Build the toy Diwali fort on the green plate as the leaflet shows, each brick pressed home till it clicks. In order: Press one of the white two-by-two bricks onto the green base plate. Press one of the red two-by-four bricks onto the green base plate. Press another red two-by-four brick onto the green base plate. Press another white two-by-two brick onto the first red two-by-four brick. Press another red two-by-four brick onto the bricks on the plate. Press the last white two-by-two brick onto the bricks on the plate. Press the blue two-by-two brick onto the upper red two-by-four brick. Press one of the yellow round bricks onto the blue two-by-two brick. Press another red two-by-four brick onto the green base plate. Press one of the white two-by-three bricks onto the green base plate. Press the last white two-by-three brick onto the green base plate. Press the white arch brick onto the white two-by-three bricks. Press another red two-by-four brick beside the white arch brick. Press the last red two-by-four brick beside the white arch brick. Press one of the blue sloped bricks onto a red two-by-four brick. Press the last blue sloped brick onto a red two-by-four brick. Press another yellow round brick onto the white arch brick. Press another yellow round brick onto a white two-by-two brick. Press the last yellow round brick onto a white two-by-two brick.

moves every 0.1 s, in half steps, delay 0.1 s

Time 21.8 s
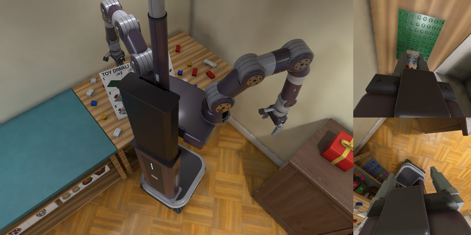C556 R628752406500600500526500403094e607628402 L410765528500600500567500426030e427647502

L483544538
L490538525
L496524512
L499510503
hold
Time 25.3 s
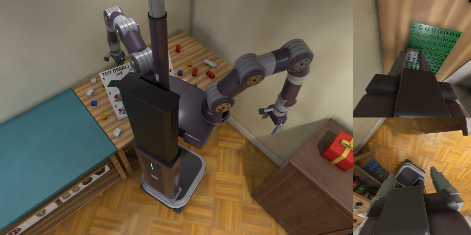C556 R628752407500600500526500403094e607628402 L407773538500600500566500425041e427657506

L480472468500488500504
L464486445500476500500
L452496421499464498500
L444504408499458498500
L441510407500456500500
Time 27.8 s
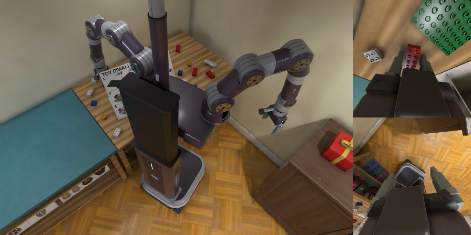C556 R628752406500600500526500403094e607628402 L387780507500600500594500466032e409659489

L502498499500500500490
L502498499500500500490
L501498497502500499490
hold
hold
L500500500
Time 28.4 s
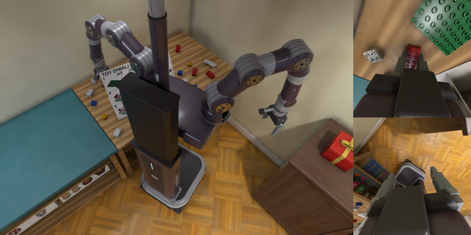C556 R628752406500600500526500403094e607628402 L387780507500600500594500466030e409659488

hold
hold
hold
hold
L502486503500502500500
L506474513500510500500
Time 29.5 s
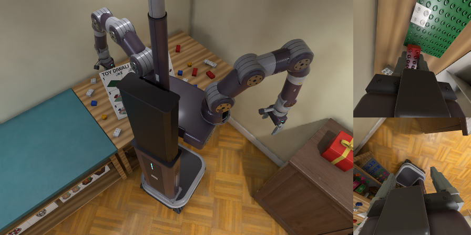C556 R628752406500600500526500403094e607628402 L394773522500600499576500435030e416655495

L513516532502520499500
L503510512
hold
L501498497
hold
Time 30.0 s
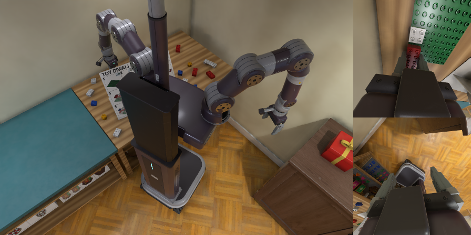C556 R628752407500600500526500403094e607628402 L396776528500600500566500425030e419659500

hold
hold
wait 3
L504500502
L506502506
L506502506
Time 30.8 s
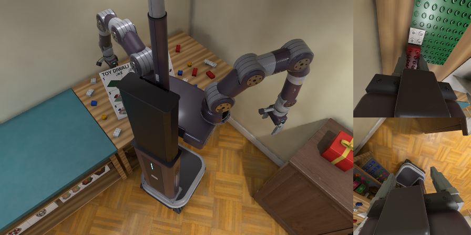C556 R628752407500600500526500403094e607628402 L397776529500600500566500425030e420659500

L504504502
L503506501
L500506500
L499506498
L499510498
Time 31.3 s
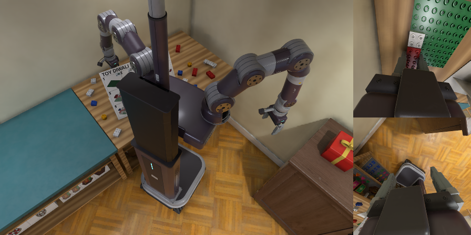C556 R628752406500600500526500403094e607628402 L398778529500600500566500425030e420661501

L499514498
L499520498
L499524498
L499526498500500500500
hold
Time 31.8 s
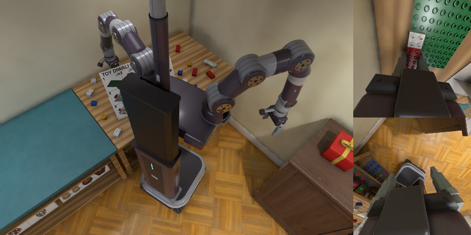C556 R628752406500600500526500403094e607628402 L398778529500600500566500425030e420662501

L500524500
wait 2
L499512498
L499500498
L501498497
L499498498500500500514
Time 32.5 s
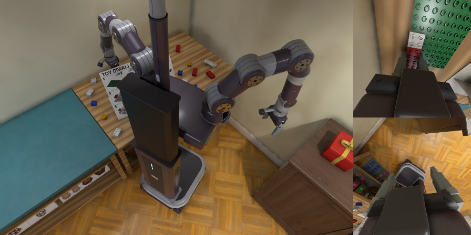C556 R628752406500600500526500403094e607628402 L398778529500600500566500425030e420662501

L501498497500500500511
hold
hold
hold
hold
L499484498
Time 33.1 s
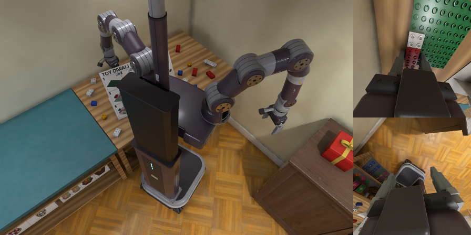C556 R628752407500600500526500403094e607628402 L398778529500600500566500425041e420661501

L500468500
L504450500
L513438499
L544444506500498500500
L579460518499494498504
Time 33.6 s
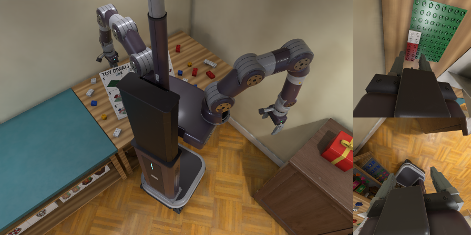C556 R628752407500600500526500403094e607628402 L399769530500600500566501425041e422652500

L603474526499488498500
L614482534500486500500
L618490536500484500500
L617494539499484498500
L619498538501484497500
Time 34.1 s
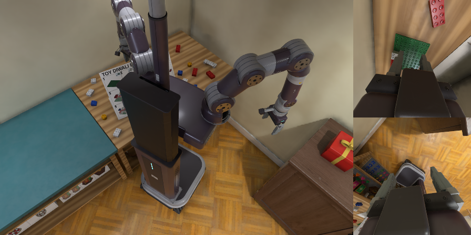C556 R628752407500600500526500403094e607628402 L429762538499600500575501434045e439643506

L619500538501484497500
L618504536501482497500
L620504535501482497500
L622506531501484497500
L623504528501484497500
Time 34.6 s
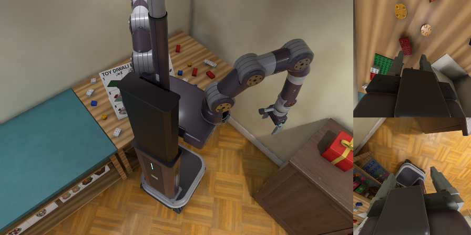C556 R628752407500600500526500403094e607628402 L461762548499600500584501447045e461645512

L623504521501484497500
L624506511501484497500
L625508501502482499500
L625510494502482499500
L622512485501484497500
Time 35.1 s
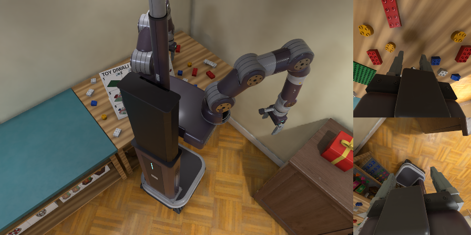C556 R628752407500600500526500403094e607628402 L494764551499600500592501461045e483649513

L622514473501484497500
L617516462501484497500
L613520450501484497500
L601522443501486497500
L583522445499490498500
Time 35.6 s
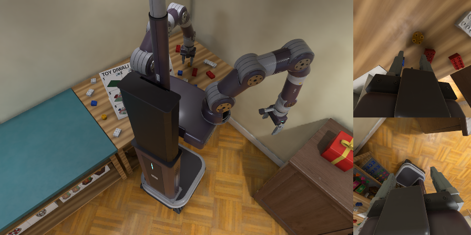C556 R628752406500600500526500403094e607628402 L523769543499600500596501474045e503655507

L555520460
L529518475
L512510488501500497500
hold
hold
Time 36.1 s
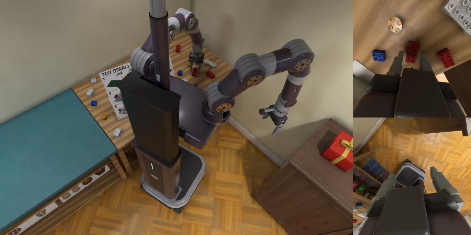C556 R628752406500600500526500403094e607628402 L536774533500600500598500478045e512659502

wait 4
L496498500
hold
hold
hold
L497510499500498500500
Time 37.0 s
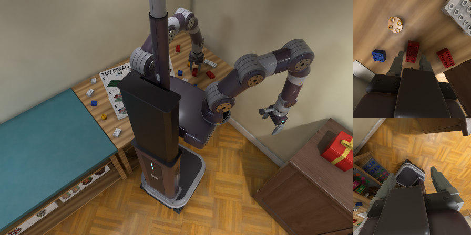C556 R628752406500600500526500403094e607628402 L536773534500600500598500478045e512659502

L495520499
L496526500
L496526500
L497518499
L497508499
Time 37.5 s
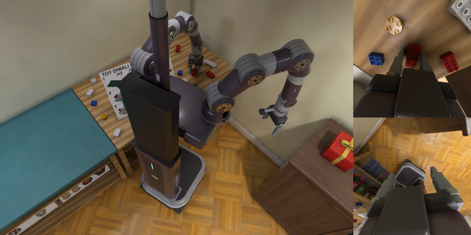C556 R628752406500600500526500403094e607628402 L536779534500600500598500479045e512663503

L497502499
hold
L497498499500500500460
L497498499500500500460
L500498500500500500469
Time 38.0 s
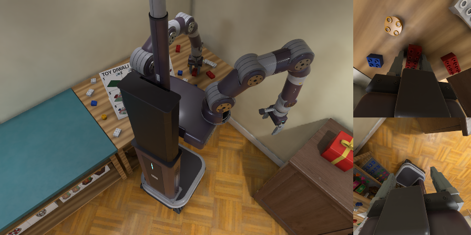C556 R628752406500600500526500403094e607628402 L535780534500600500598500479031e512665503

hold
L497500499
hold
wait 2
L493486500
L485472502
